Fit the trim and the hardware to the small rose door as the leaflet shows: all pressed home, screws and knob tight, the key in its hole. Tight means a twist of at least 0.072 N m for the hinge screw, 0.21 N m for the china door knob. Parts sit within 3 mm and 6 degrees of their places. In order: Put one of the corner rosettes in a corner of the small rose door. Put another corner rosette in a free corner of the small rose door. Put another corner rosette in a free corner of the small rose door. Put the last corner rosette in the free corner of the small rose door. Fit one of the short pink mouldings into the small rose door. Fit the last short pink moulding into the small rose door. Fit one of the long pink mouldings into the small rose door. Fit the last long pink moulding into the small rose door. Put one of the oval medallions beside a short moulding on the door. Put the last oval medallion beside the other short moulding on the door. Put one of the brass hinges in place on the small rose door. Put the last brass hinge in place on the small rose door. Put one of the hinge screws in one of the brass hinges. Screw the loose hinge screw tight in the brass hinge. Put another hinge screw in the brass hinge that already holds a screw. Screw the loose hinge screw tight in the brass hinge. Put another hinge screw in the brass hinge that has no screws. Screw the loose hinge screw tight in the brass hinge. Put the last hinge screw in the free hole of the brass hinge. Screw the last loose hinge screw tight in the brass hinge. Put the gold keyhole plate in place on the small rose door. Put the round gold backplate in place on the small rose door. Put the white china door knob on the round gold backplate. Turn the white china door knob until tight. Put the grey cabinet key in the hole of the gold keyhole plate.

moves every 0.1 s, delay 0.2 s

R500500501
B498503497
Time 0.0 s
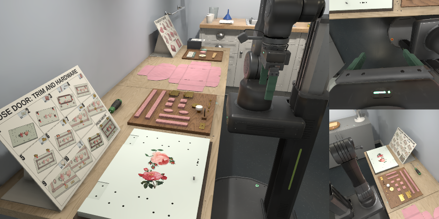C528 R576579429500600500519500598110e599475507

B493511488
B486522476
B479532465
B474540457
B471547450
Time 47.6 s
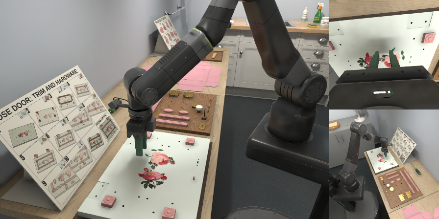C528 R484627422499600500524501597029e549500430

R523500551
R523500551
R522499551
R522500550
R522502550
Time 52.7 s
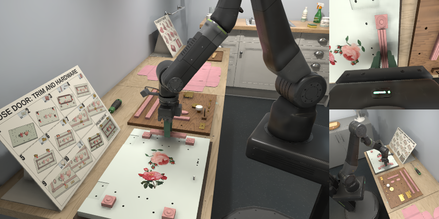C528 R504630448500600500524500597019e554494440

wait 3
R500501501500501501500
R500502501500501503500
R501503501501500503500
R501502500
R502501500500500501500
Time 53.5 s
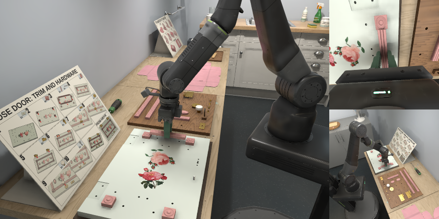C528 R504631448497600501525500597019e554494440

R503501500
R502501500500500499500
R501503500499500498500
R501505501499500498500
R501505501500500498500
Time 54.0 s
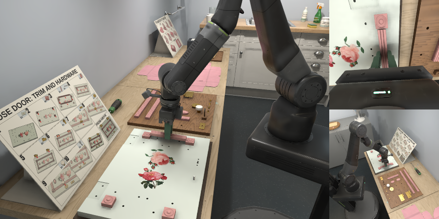C528 R504633447498600500525500597019e553495440

R501506500
R501507500
R501505500
hold
hold
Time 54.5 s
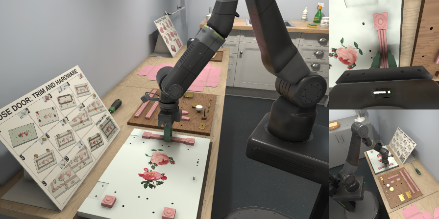C528 R504636448500600500525500597019e550497440

R501501500500500500515
R501500500500500500508
hold
hold
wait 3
R501498501
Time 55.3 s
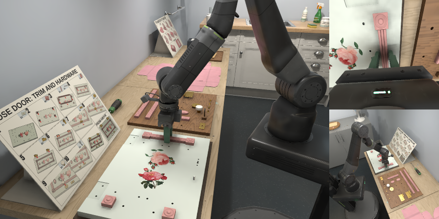C528 R504636447500600500525500597027e550497439

R501491501
R502485503
R504481514
R505481527500500500505
R507487538
R508494544
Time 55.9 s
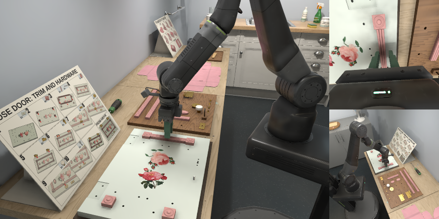C528 R504629452500600500525500597027e556493444

R509498546
R509500546500500500497
R509502545
R508505543
R507509536
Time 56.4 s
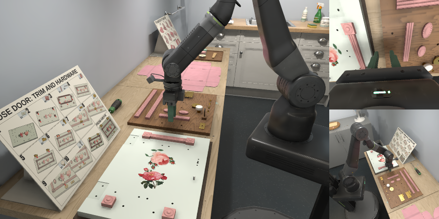C528 R508627476500600499525501597032e557492458

R505512527
R503510515
R502506505
hold
hold
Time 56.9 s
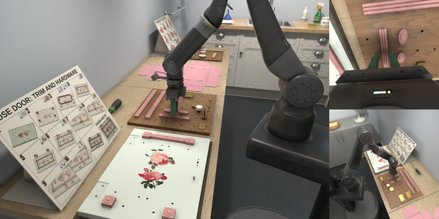C528 R510632491500600500524500597029e553495465

R501500500
hold
R501500500
R501505500
R501510500
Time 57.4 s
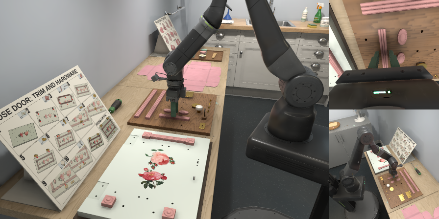C528 R511633491500600500525500597029e553496465

R501509500
R501506499
R501503499
R501501500
hold
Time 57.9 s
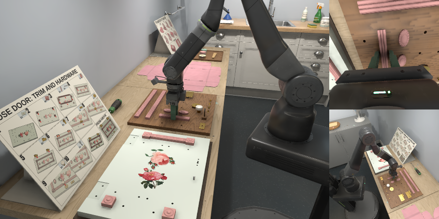C528 R511637491500600500525500597029e549498466

R501499500500500501471
hold
hold
hold
hold
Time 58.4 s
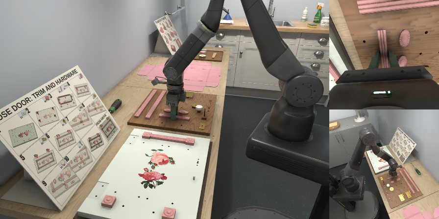C528 R511637491499600500525500597019e549498466

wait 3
R501496500
R501492500
R501486500
R500481497
R497476484
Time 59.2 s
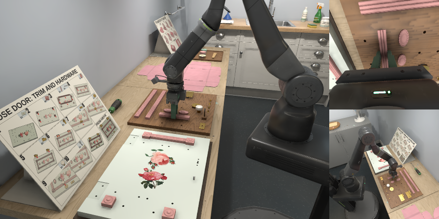C528 R511634491499600500525500597019e552496465

R494476469
R491484456
R489493449
R488498446
R489499446
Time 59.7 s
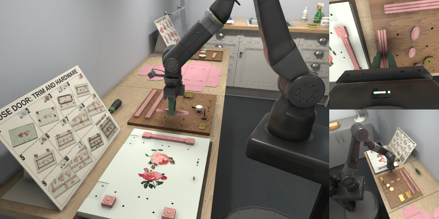C528 R506625473500600501525500597019e558491454

R489499446
R488499446
R488500446
R489500447
R489499447
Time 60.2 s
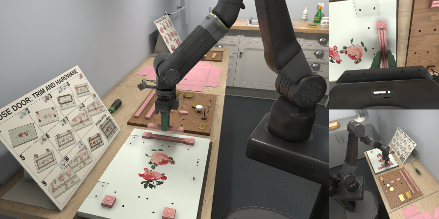C528 R500624442500600501525499597019e557493438

R488499447
R488500446
R489500446
R489499447
R488499447
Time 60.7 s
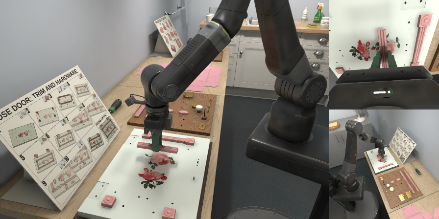C528 R493625412500600501525499597019e555497423

R488499447
R488500447
R489502448
R489504450
R491508458
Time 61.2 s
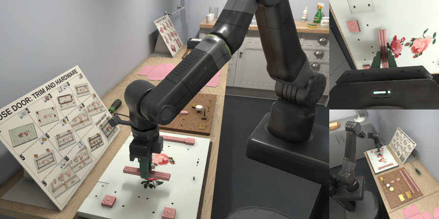C528 R487625382500600501525500597019e553506408

R494512468
R497511483
R499507495
R500502500
hold
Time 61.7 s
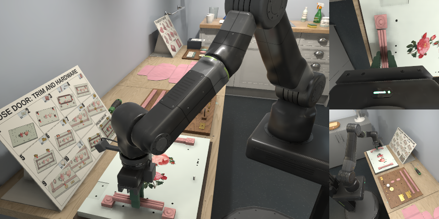C528 R484630368499600500525500597019e550514400

hold
hold
hold
R500499501
hold
hold
R501500501
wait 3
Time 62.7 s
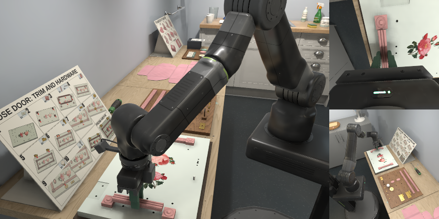C528 R483630368499600500525500597019e549514399

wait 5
R500500501500500501500
R500501501501500502500
R500502501501500502500
R501502501500500502500
R502502500500500501500
R503501500
R502501500500500499500
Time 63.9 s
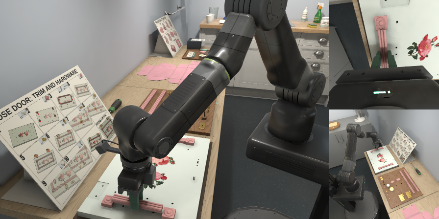C528 R483632368496600501525500597019e550514399

R501502501499500498500
R500504501499500497500
R500505501
R500507501
R501508501
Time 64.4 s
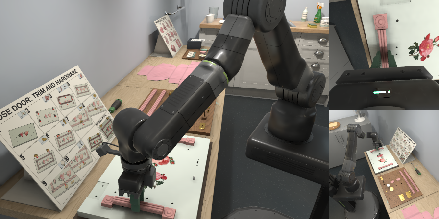C528 R483634368500600500525500597019e548516399

R501505501
hold
hold
R501501501500500500515
R501500501500500500508
hold
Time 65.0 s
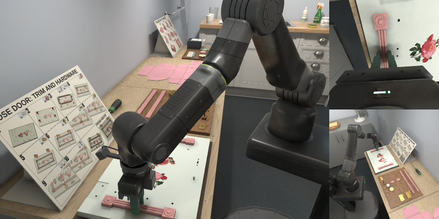C528 R483635368499600500525500597019e548517398

hold
hold
R500497501
R500490501500502500500
R501483503500504500500
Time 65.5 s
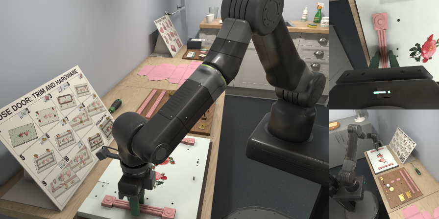C528 R483635368500600500525500597027e548517398

R502481518500507500500
R503482534500511500505
R503488546500513500500
R503494551500514500500
R503498553500514500500
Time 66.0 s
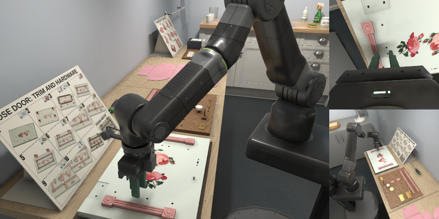C528 R484627381500600500540500592027e550508407

R504499553500514500505
R504500553500514500497
R504500553500514500500
R504499553500514500500
R504499553501514500500
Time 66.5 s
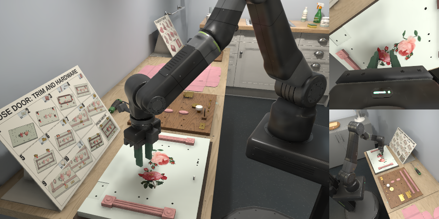C528 R485627410500600499563501577032e550502422

R504499553501514500500
R504499553500514500500
R504499553500514500500
R504500552501514500500
R503499552501514500500
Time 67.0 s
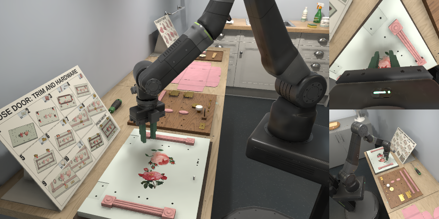C528 R487627440500600499582501557029e549499437

R504499553500514500500
R504499553500514500500
R504499553501514500500
R504499552501514500500
R504499552500514500500
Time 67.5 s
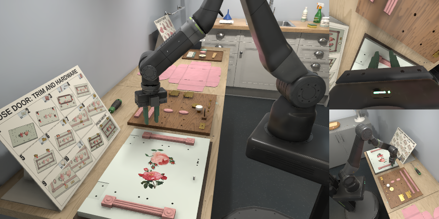C528 R488627469500600500594500533029e547499452

R504499553500514500500
R504500553501514500500
R504500552501514500500
R504499552501514500500
R504501552500514500500
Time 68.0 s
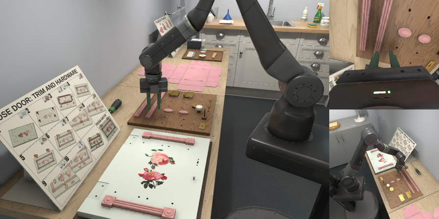C528 R489627499500600500600500506029e546501468

R504505550500514500500
R503509542501513500500
R503512531501512500500
R502510516501509500500
R501506506500505500500
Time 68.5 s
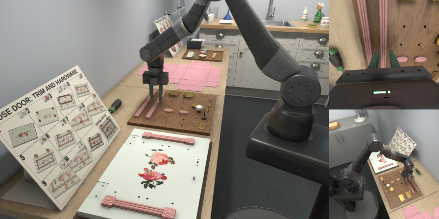C528 R491631523500600500598500480029e543508482

R501503500
hold
hold
hold
hold
hold
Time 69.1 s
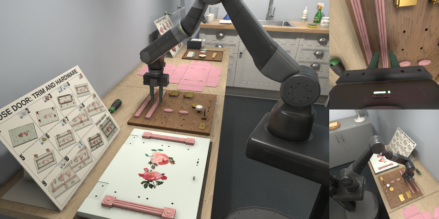C528 R491633525500600500597499476029e543509484

R501499499
hold
R501499499
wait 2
R501505500
R501510500
R501510499
R501507499501500501500
hold
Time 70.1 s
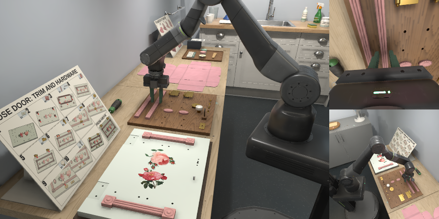C528 R491636525501600500597499476029e541511484

R501500500500500500500
hold
R501500500500500500471
hold
hold
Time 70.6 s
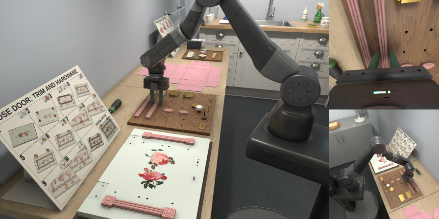C528 R491637524500600500597500476029e541511484

hold
hold
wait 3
R501496500
R501491499
R501486499
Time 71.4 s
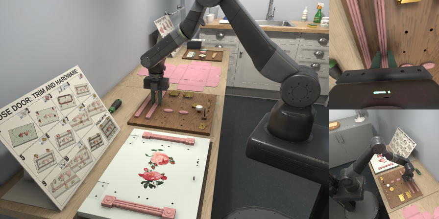C528 R491637524500600500597500476019e541511484

R501481497
R503476485
R506475469
R509483457
R510492449
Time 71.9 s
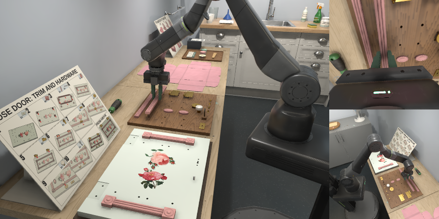C528 R492626517500600500597500476019e547503478

R510497447
R510499447
R511499447
R511499446
R510499446
